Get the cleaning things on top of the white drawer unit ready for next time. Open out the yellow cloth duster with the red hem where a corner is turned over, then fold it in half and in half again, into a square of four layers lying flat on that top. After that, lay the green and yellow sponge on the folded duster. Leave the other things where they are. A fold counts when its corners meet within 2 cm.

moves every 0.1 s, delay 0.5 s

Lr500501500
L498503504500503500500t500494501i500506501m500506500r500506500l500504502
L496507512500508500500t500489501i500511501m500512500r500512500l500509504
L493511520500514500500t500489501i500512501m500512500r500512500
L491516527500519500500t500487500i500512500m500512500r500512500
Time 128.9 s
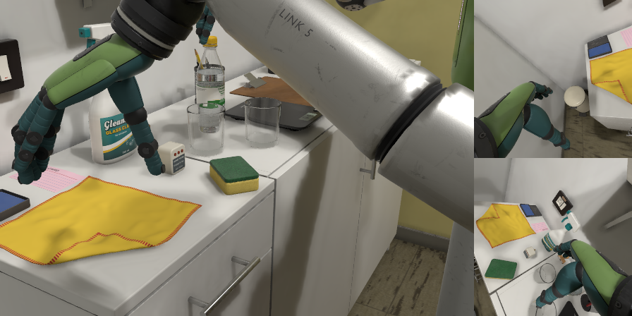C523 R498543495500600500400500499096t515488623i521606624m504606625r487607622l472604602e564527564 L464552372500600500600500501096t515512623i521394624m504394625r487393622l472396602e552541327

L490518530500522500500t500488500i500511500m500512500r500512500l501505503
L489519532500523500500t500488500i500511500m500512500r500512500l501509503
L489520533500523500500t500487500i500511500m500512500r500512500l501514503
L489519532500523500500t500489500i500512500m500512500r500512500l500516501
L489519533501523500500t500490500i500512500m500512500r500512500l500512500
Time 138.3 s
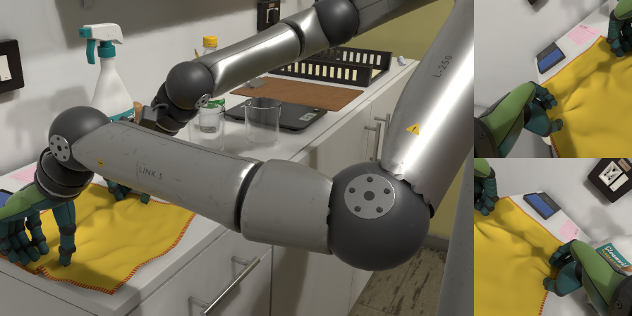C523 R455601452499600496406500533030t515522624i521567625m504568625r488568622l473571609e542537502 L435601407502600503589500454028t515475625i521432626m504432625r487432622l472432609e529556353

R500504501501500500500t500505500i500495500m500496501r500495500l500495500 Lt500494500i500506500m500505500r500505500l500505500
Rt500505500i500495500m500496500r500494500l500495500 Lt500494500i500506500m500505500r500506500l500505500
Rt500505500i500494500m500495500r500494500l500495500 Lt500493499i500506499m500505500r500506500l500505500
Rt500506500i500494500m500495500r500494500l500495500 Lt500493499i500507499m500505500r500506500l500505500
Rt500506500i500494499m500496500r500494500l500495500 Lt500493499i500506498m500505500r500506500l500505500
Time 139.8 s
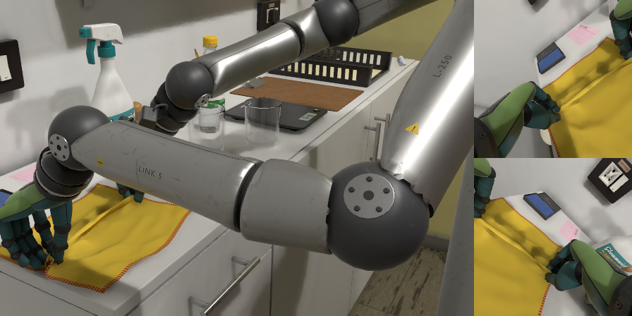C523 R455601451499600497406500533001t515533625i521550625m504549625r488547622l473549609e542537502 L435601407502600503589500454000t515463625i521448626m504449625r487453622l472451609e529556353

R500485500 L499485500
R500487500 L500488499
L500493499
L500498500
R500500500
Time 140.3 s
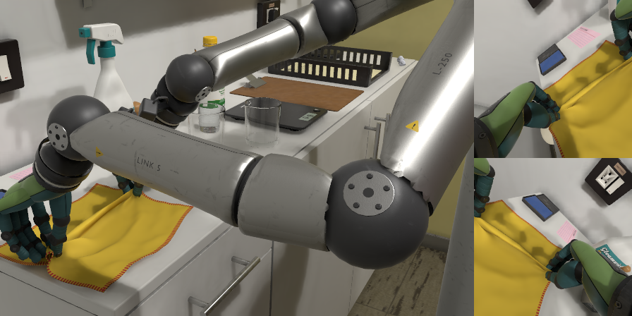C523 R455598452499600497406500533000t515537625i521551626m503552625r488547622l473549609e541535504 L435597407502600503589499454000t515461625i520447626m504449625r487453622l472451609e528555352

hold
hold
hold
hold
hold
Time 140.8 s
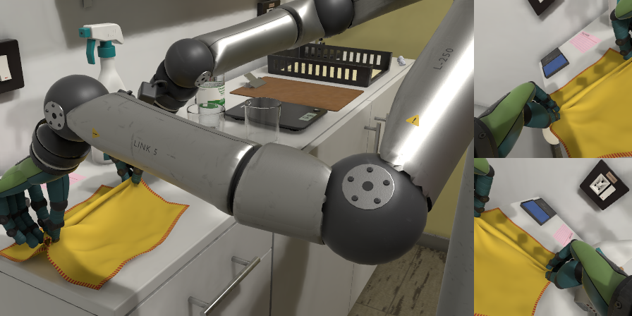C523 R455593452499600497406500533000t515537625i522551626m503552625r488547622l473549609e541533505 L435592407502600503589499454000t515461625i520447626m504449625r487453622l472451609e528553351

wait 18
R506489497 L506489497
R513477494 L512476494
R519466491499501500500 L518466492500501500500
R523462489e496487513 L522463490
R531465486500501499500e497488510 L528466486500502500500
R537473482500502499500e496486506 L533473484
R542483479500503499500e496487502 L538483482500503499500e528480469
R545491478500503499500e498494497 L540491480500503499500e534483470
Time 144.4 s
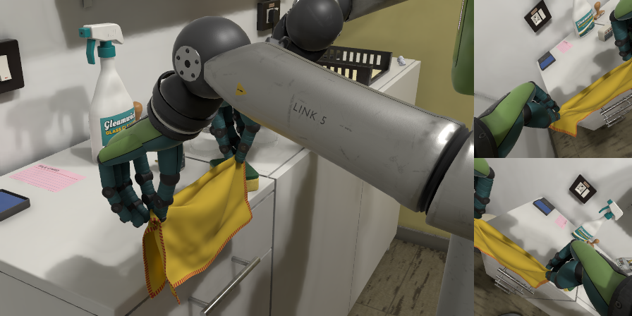C523 R500575431499600496409500542000t515537625i522551626m503552625r488547622l473549609e540530508 L476575388502600503584500446000t515461625i520447626m504449625r487453622l472451609e561543325

R470508518495500492500 L469509515492500488500e451513533
R469510518495500492500 L468510519492500486500e451521545
R467511519495500491500 L466510521491500485500
R468511519495500491500 L466510520491500486500
R471510517495500493500 L470510518492500488500
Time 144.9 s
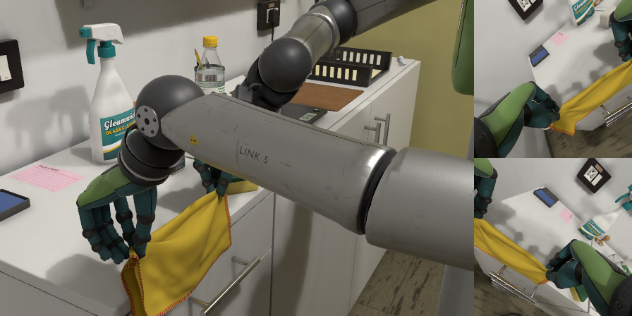C523 R490590437503600495410505543000t515538624i522551626m504551625r488547622l473549609e543538509 L465590395509600500583493445000t515461625i520447626m504449625r487453622l472451609e551545330

R475509515495500494500e497494492 L474509516493500489500
R479508512496500495500e495489490 L478508513494500491500
R482507511497500496500e495488488 L481508510495500492500
R486506508498500497500 L486506508496500494500
hold
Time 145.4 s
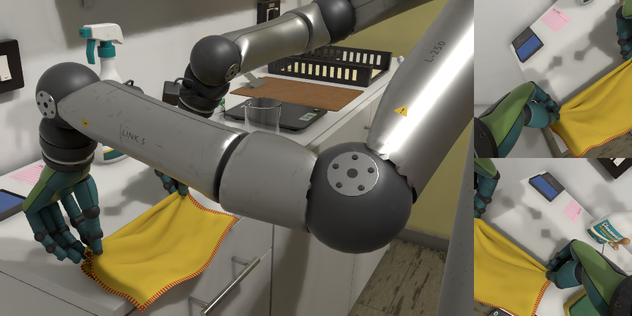C523 R474595446519597486412524542000t515538624i522551626m504551625r488547622l473549609e542537509 L449595403535593485577463448000t515461625i520447626m504448625r487453622l472451609e525551352

hold
L500500499
hold
hold
R500498500 L500499501
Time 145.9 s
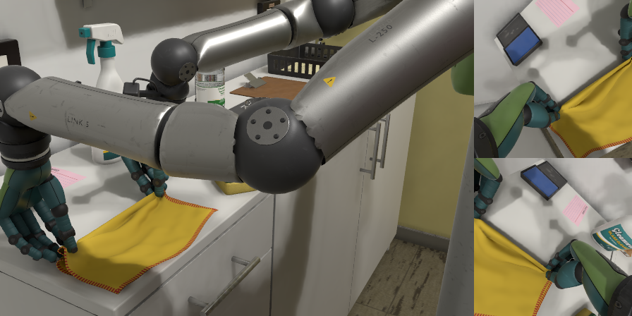C523 R464599451528594480415534540000t515538624i522551626m504551625r488547622l473549609e540532503 L439599409549584477570446452000t515461625i520447626m504448625r487453622l472451609e509548373

R499496501t501509497i499497498m500501500r499503500l499504500 L499498501t501490496i500505498m500500499r500496500l499497501
R498491501t500496499i500509500m500511501r499513501l498511501 L497496502t501504499i501491501m500489500r500490500l498487502
R498486501t500485500i500520500m500521501r500522500l498523501 L495494502t500516499i501483500m500480500r499480501l500475501
R499477502t500481500i500518500m501517500r499523500l500523500 L494489503t500520500i500482500m500483500r500479500l501479500
R502469504t500484501i500516500m500513500r501515499e495483516 L495484503i500485499m500487500r501486500
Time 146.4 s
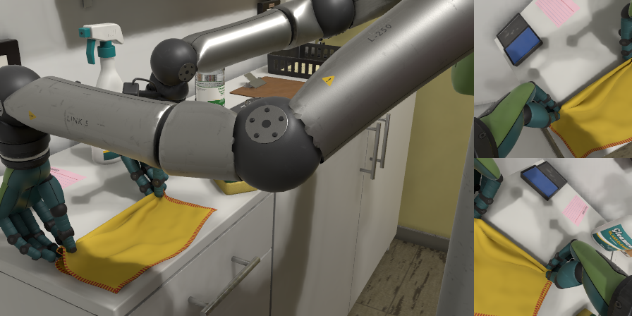C523 R464599451528594480415533540000t515538624i522551626m504551625r488547622l473549609e540532503 L439599409549584477570447452000t515461625i520447626m504448625r487453622l472451609e509548374

R515465512t500493500m500506500r501508499e496480536 L500477504500501500500r501491499l502494498
R528466521i500503500l501503499e502485551 L505475505501504501500i500497499r500495500
R535467528e507488556 L508481505505513502500
R537468529e510485553 L511492505508522502500r500498500l500499500
R537469529e512480549 L513498506510525503500
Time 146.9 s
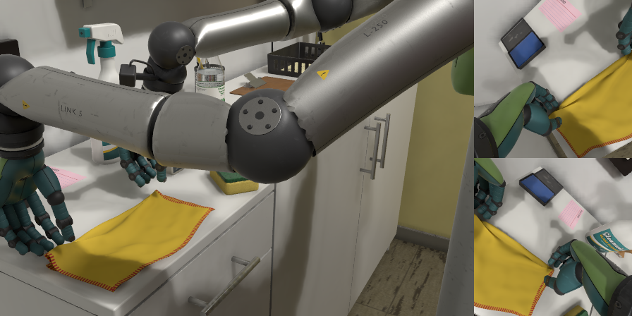C523 R464591452528594480415533540030t515524624i521569626m504569625r487570622l471571610e539530505 L437595410548584477570447452029t515475624i521431626m504430625r487433622l471428611e507546375

R539469530499500498500e514479547 L516499508511526503500
R539470531 L518499508511527503500
R537472532500500499500 L517499508510526503500
R537475536502501501500 L517499507510526503500
R537479539503502503500 L518500507510526503500
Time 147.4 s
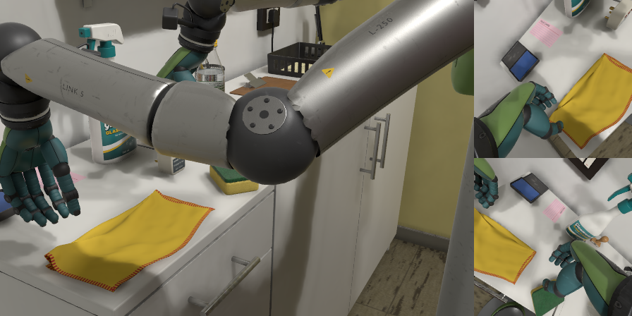C523 R480573464526594481414532540039t515520624i521573626m504574625r488575621l473576609e541521530 L441587413540588474558454433039t515480624i521426625m504426625r488426622l473424609e507545372

R536484542504502505500e532489540 L517499507511526503500
R534488544506502505500e535488539 L517500507510526503500
R534490546506502506500e539490537 L517500507510527503500
R533491546506503506500e543493535 L517500507510526503500
R533491546506503506500e547493533 L516499506510526503500
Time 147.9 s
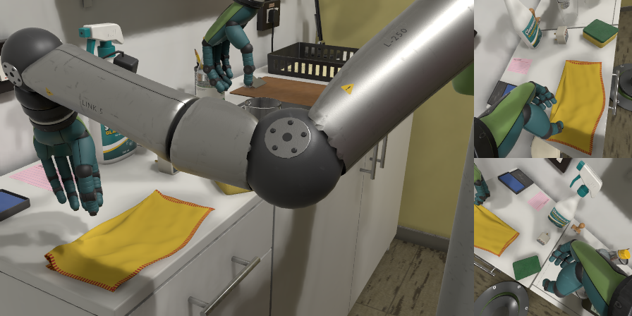C523 R500558483525595482414530542039t515520624i521573626m504574625r488575621l473576609e551513554 L449586417520595476519472406039t515480624i521426625m504426625r488426622l473424609e512548366

R532491545506503506500e550493530 L515500506510525502500
R532491544505503506500e553494527 L513500505508520502500
R530492542505502506500e555494523 L510500504506515502500
R524494534505502505500 L505499502503509501500
R516496522503501503500 L501500501
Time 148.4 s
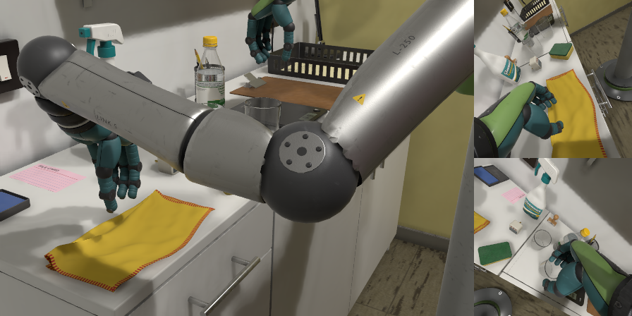C523 R518552508512599490414515549039t515520624i521573626m504574625r488575621l473576609e572508575 L458586422504599489472490404039t515480624i521426625m504426625r488426622l473424609e516551364

R508498511
hold
hold
hold
L496500496501492500500t500497500i500502500m500502500r500503500l500502500
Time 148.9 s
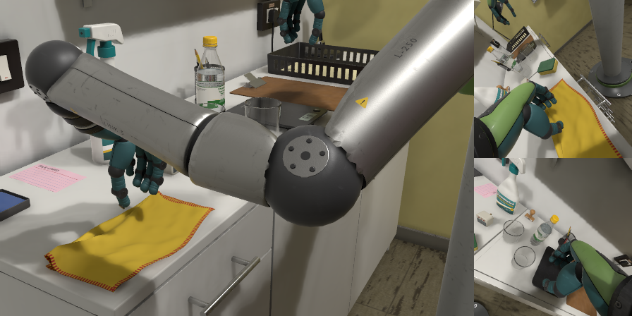C523 R532548529500600499415501553039t515520624i521573626m504574625r488575621l473576609e599505588 L463586424499600500446499416039t515480624i521426625m504426625r488426622l473424609e516552364

L491501493501483500500t501493499i500503500
L487502489501476500500t500498500i500502500r500502500
L484502489501472500500t500493499i500503500m500502500
L483502488501470500500t500502500i500500501m500501500
L483501487501470501500t500502500i500499500
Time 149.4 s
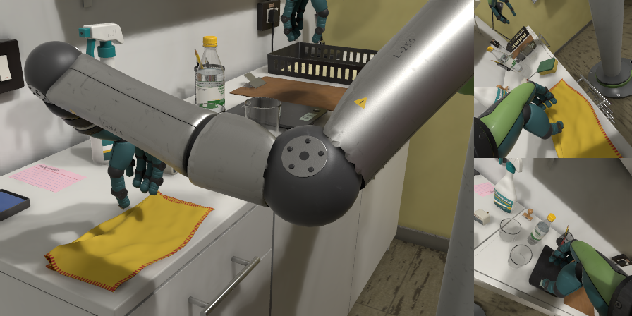C523 R534548531500600499415500553039t515520624i521573626m504574625r488575621l473576609e604505589 L463586424499600499447499415039t515480624i521426625m504426625r488426622l473424609e516552364

L484501487502470501500i500499500
L484502488502470501500
L483502488501470500500
L484502488501470500500
L485502488501471501500
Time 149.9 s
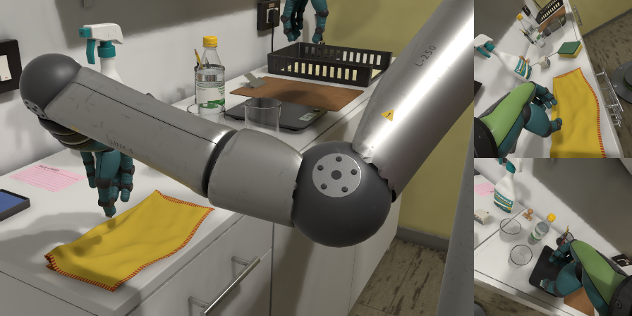C523 R533548531500600499415500553039t515520624i521573626m504574625r488575621l473576609e604505589 L455587418500600501493501400031t515475624i521429626m504429625r488428622l473426609e522553358

L485502489501471501500
L484504489501471501500
L484506488501470501500
L486507490500474500500
L489507492500478500500e503511511
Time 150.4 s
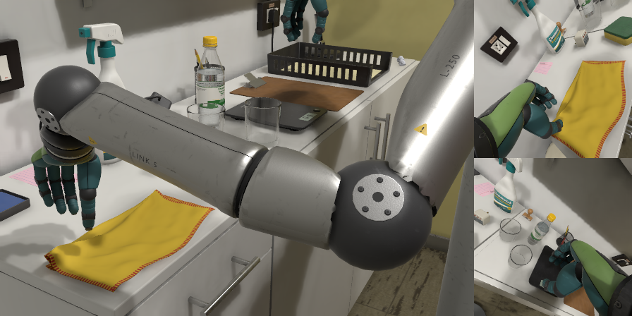C523 R533548531500600499415500553039t515520624i521573626m504574625r488575621l473576609e604505589 L446588411498600503548504412034t515478624i521429625m504429625r488428622l473426609e529555352

L493504496499487500500
hold
hold
L500501500
L500502500
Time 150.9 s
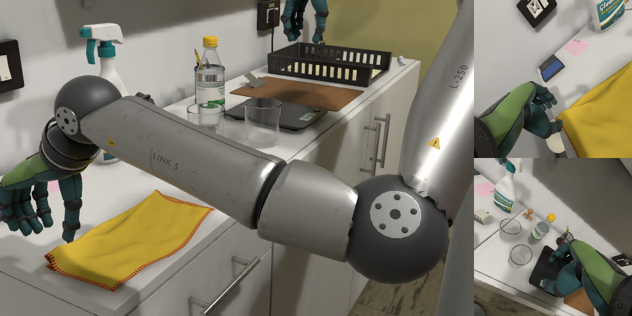C523 R534548531500600500415500553039t515520624i521573626m504574625r488575621l473576609e604505589 L437590405496600503585505448034t515478624i521429625m504429625r488428622l473426609e533559352

L500509500
L500516501
L501519501
L500517501
L500511500
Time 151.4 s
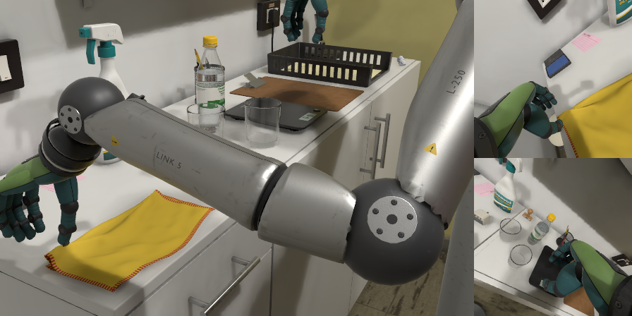C523 R533548531500600500415500553039t515520624i521573626m504574625r488575621l473576609e604505589 L436591404496600502589505454034t515478624i521429625m504429625r488428622l473426609e533561355

hold
hold
hold
Lt500496500i500505500m500505500r500505500l500505500
hold
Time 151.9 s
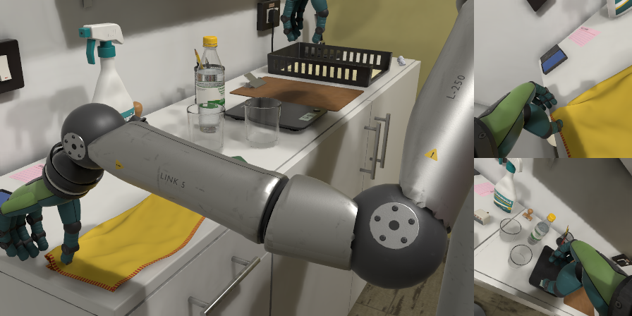C523 R533548531500600500415500553039t515520624i521573626m504574625r488575621l473576609e604505589 L436599405496600502589505454034t515478624i521429625m504429625r488428622l473426609e535563356

Lt500496500i500505500m500505500r500505500l500505500
Lt500497500i500505500m500505500r500505500l500505500
Lt500497500i500505500m500505500r500505500l500505500
Lt500497500i500505500m500505500r500505500l500505500
Lt500497500i500506500m500505500r500506500l500505500
Lt500496500i500506500m500505500r500505500l500505500
Li500506500m500505500r500506500l500505500
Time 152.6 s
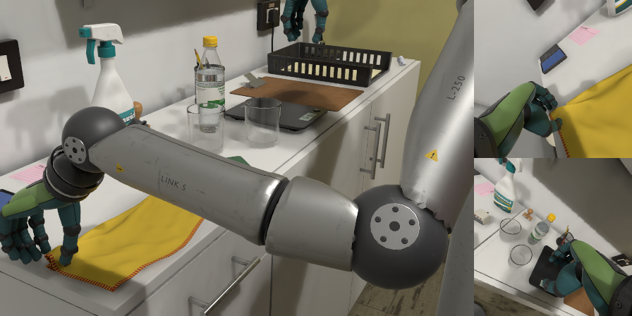C523 R533548531500600500415500553039t515520624i521573626m504574625r488575621l473576609e604505589 L436599405496600502589505454025t515474624i521433625m504434625r488433622l473431609e535563356

Lt500496500i500506500m500505500r500506500l500505500
Lt500496500i500506500m500505500r500506500l500505500
Lt499496500i500506499m500505500r500506500l500505500
Lt499496500i500507499m500505500r500506500l500505500
Lt500496500m500506500r500505500l500506500
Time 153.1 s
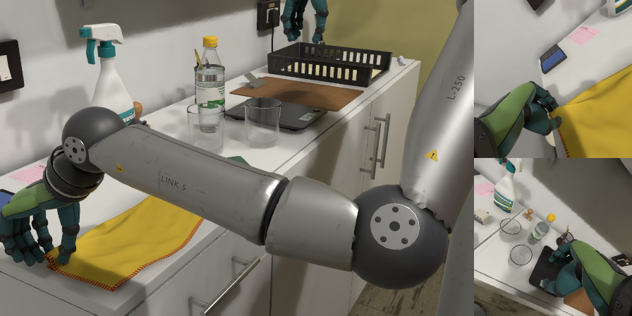C523 R533548531500600500415500553039t515520624i521573626m504574625r488575621l473576609e604505589 L436599405496600502589505454014t515470624i521441626m504441625r488441622l472438609e535563356

Lt500495500l500505500
Lt500494500
Lt500493499
Lm501503498
Lt501489497i499506498m501504498
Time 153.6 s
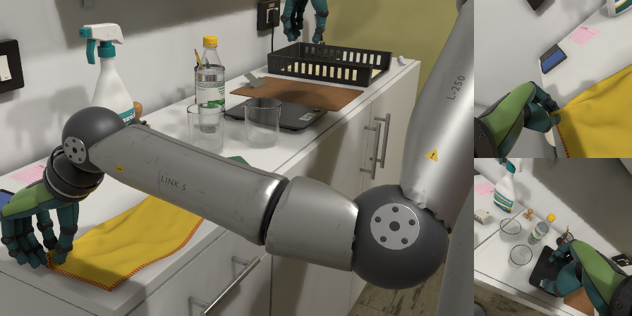C523 R533548531500600500415500553039t515520624i521573626m504574625r488575621l473576609e604505589 L436599405496600502589505454001t515465624i521450625m504449626r488450622l472446609e535563356

Lt501485495i499509497m501506497
hold
hold
Lt501485495
hold
hold
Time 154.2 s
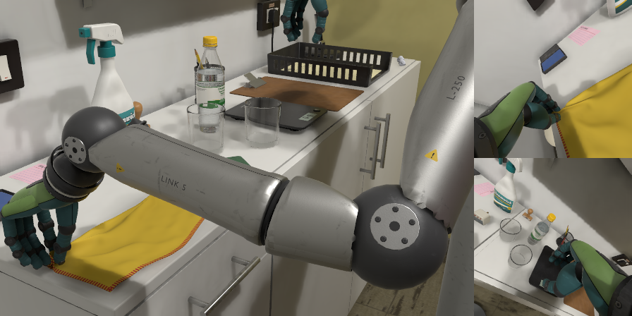C523 R533548531500600500415500553039t515520624i521573626m504574625r488575621l473576609e604505589 L436599405496600502589505454000t515463625i522449626m504451626r488453622l472451609e535563356

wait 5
L497500502499500497500
L491501505495500491500
L487501507492500486500
L486500507491500484500
L487500506492500484500
L487500506492500484500
L490499505493500488500
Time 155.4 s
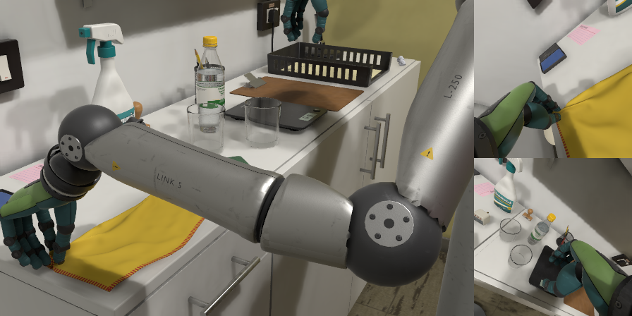C523 R534548531500600500415500553039t515520624i521573626m504574625r488575621l473576609e604505589 L436600405499600501589501454000t516463625i522450626m504452626r488453622l472451609e534563357

R500500500500501500500 L495499503
hold
hold
hold
L503497498504500507500t501487496i498506498m500502498r499498500l500498500
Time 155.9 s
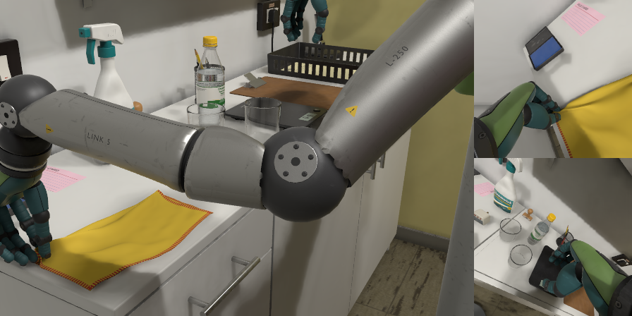C523 R533548531500600500415500553039t515520624i521573626m504574625r488575621l473576609e604505589 L430600408528595486584468456000t516463625i522450626m504452626r488453622l472451609e515555371

L506494497508500514500t500499498i499492502m500491500r500493500l498490501
L507494496509500517500t500512499i500481501m500479500r499478500l499479501
L504495497509500517500t500518499i500478500m500476500r500473501l499478500
L500499501509500517500i500482498r500481500l501486499
L495503504509500517500r501491499l501492499
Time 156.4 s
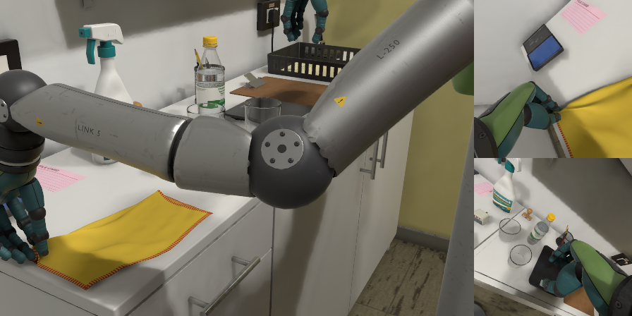C523 R533548531500600500416500554039t515520624i521573626m504574625r488575621l473576609e603505589 L429600409529595485584468457000t515463625i522450626m504452626r488453622l472451609e512553375

L492505506508500514500i499497499l502495499
L489504506506500511500
L486502507l501498500
L485502508501500502500
L485501508
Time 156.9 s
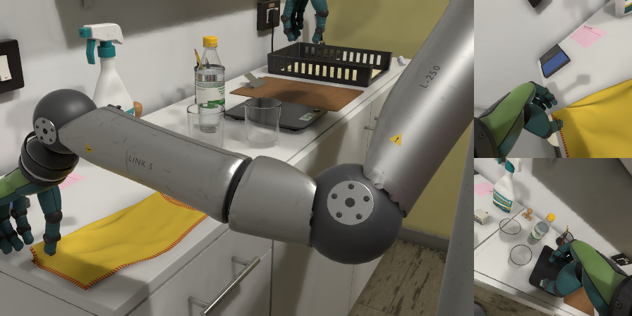C523 R534548531500600500416500554039t515520624i521573626m504574625r488575621l473576609e604505589 L429598408498600501589502454036t515479624i521428626m504428626r487427622l471428610e526560362

L486498507
L489488505499501499500
L494480504498504498500
L502481504498511498500
L510487505498518498500
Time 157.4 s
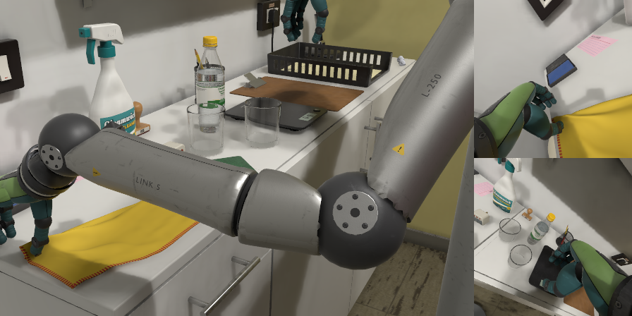C523 R533548531500600500416500554039t515520624i521573626m504574625r488575621l473576609e603505589 L422599412485598508588517455040t515481624i521426625m504426626r488426621l473423609e529564365

L516492505498524499500
L520496505498526499500
L521497505497527499500
L522497506497528499500
L521497506498528499500
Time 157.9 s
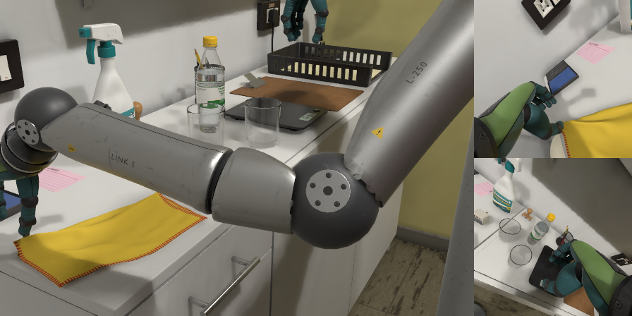C523 R533548531500600500416500554039t515520624i521573626m504574625r488575621l473576609e603505589 L420592415488599507582514444039t515481624i521426625m504426626r488425621l473423609e522560367

L522497506498529499500
L522497506498529499500
L522497507497528499500
L522497506497528499500
L522497506497528498500
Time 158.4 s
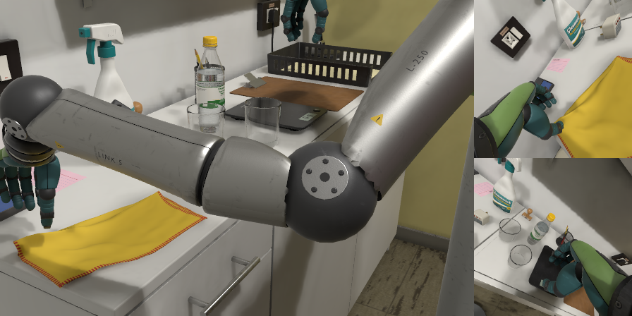C523 R533548531500600500416500554039t515520624i521573626m504574625r488575621l473576609e603505589 L431590418492600506546509412039t515481624i521426625m504426626r488425621l473423609e520555363

L522497507497528498500
L522497507498528499500
L521497507498528499500
L521497506497527499500
L517497505497522499500
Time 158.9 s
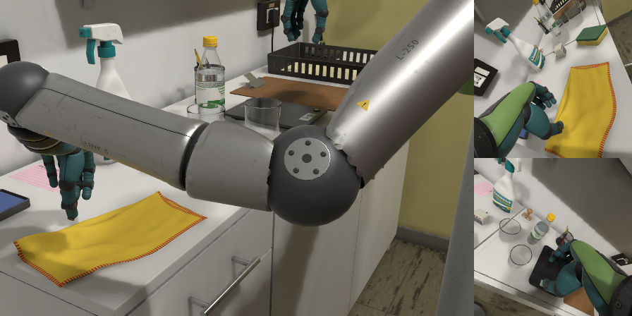C523 R533548531500600500416500554039t515520624i521573626m504574625r488575621l473576609e603505589 L442588421496600504495504400039t515481624i521426625m504426626r488425621l473423609e516552364

L513498504498516499500
L507500502499509499500
hold
L500500500
hold
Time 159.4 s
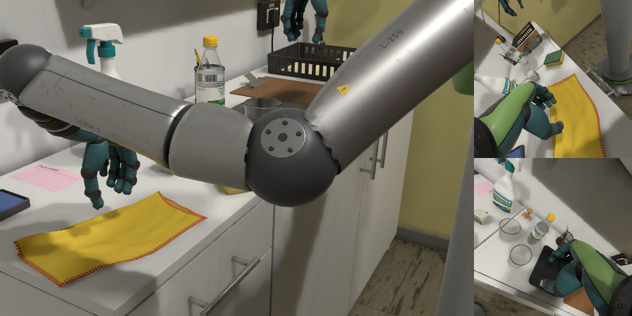C523 R533548531500600500416500554039t515520624i521573626m504574625r488575621l473576609e603505589 L454586425498600501446500416039t515481624i521426625m504426626r488425621l473423609e512549369

L499501500
L497509501500503500500
L495517501500507500500
L494522501500508500500
L494523501500508500500
L495520500500506500500
L497517500500504500500
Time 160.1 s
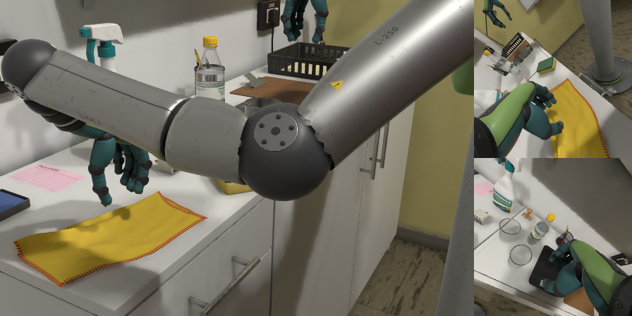C523 R533548531500600500416500554039t515520624i521573626m504574625r488575621l473576609e603505589 L456586425499600500437499422039t515481624i521426625m504426626r488425621l473423609e510548371

L499514500
L500510500
L500506500
hold
Li501500500
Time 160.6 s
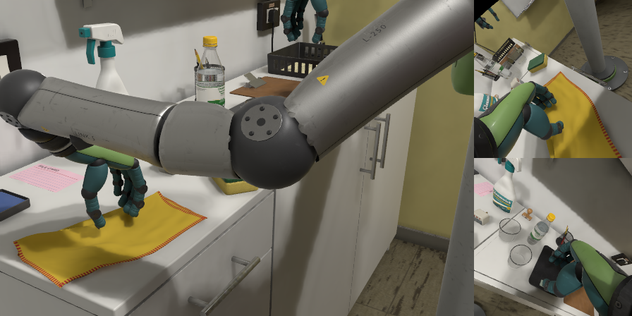C523 R533548531500600500416500554039t515520624i521573626m504574625r488575621l473576609e603505589 L454597426500600500428500431039t515481624i521426625m504426626r488425621l473423609e508548377

hold
Lt500497500i500502500m500503500r500503500l500502500
L500503500t500495500i500504500m500505500r500505500l500504500
Ll500504500
Lt500496500i500504500m500505500r500505500l500504500
R500500500 Lt500496500i500504500m500505500r500505500l500505500
Lr500505500l500505500
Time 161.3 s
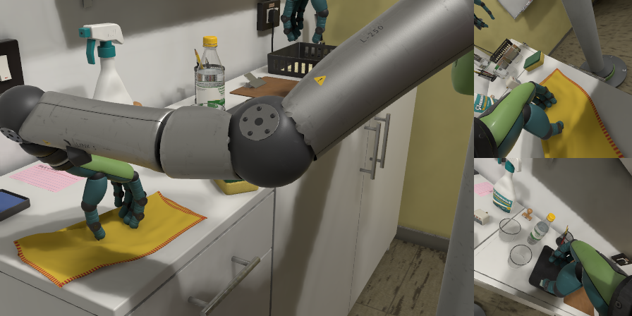C523 R534548531500600500416500554039t515520624i521573626m504574625r488575621l473576609e603505589 L453601426500600500427500432039t515481624i521427625m504427625r488426621l473423609e508549379

Lt500496500i500504500m500504500r500505500l500505500
Lt500496500i500504500m500504500r500505500l500505500
Lt500496500m500504500r500505500l500505500
Lt500496500i500504500m500504500r500505500l500506500
Lt500496500m500504500r500505500l500506500
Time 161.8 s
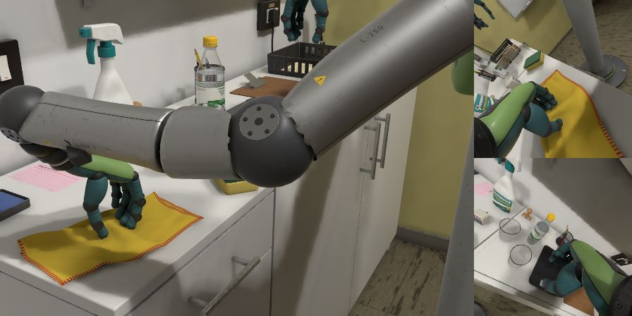C523 R534548531500600500416500554039t515520624i521573626m504574625r488575621l473576609e604505589 L453601426500600500427500432027t515475624i521432625m504434625r488433621l472430609e508549379

Lt500496500i500503500m500504500r500505500l500506500
Lt500495500i500503500m500504500r500505500l500506500
Lt500495500i500503500m500504500r500505500l500506500
Lt500495500i500503500m500504500r500505500l500506500
Lt500495500i500503501m500504501r500505500l501506500
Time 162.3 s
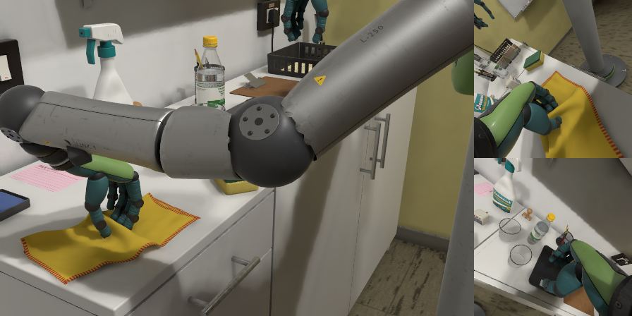C523 R534548531500600500416500554039t515520624i521573626m504574625r488575621l473576609e604505589 L453601426499600500427500432017t515471624i521438625m504439625r488441622l472438609e508549379

Lt500495500i500503501m500504501r500505500
Lt500494500i500504500m500505500r500504500
Lt500494500i500505500m500505500
Lt500492500i500506500
Lt500497499i500506499m500501499
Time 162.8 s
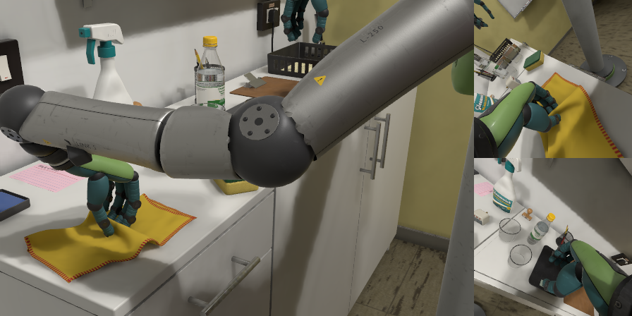C523 R534548531500600500416500554039t515520624i521573626m504574625r488575621l473576609e604505589 L453601426499600500427500432006t515465625i521442625m504445625r488448622l472447610e508549379

Lt500495498i500506498m500502499
Lt500489496m500504498
Lt501484495i499507497m500506498
Lt501481494i499508497m500506498
hold
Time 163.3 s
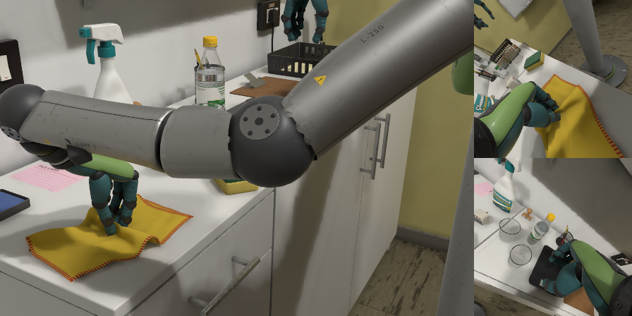C523 R534548531500600500416500554039t515520624i521573626m504574625r488575621l473576609e604505589 L453601426499600500427500432000t515463626i521446626m504449626r488453622l473451610e508549379

hold
hold
hold
hold
hold
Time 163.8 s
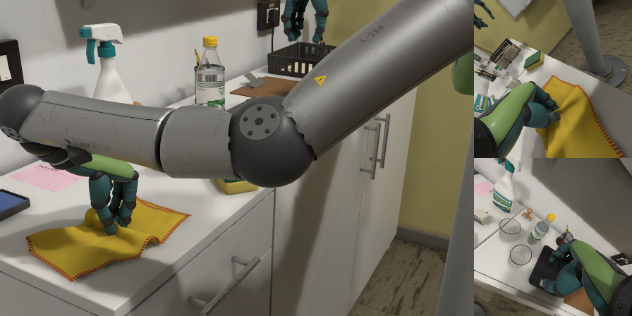C523 R534548531500600500416500554039t515520624i521573626m504574625r488575621l473576609e604505589 L453601426499600500427500432000t515462626i521447626m503449626r488453622l473451610e508549379

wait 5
L500498499
L500491499
L500486500
L500484500
L500485500
L500487500
L500492500
hold
hold
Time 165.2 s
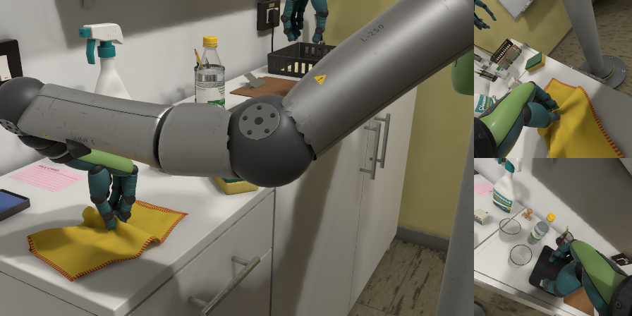C523 R534548531500600500416500554039t515520624i521573626m504574625r488575621l473576609e604505589 L453598426499600500427500432000t515461625i521447626m503450626r488453622l473451610e508548378

hold
L504489498499495500500
L509476495499490500500e506494474
L514466491500487500500e509491463
L518463489501484500500
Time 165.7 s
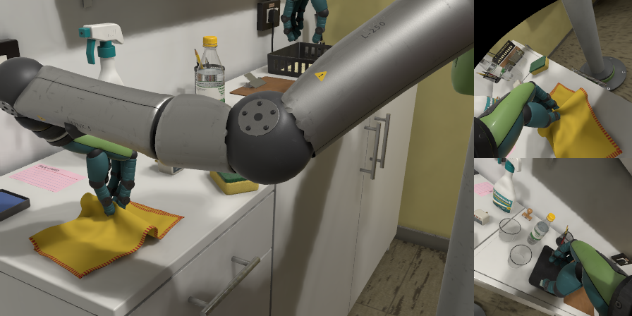C523 R534548531500600500416500554039t515520624i521573626m504574625r488575621l473576609e604505589 L453592426499600500427500432000t515461625i521447626m503450626r488453622l473451610e507547377

L520468489501480500500
L520477488500478499500
L518486489500476499500
L516492490500475500500
L517496490500474500500
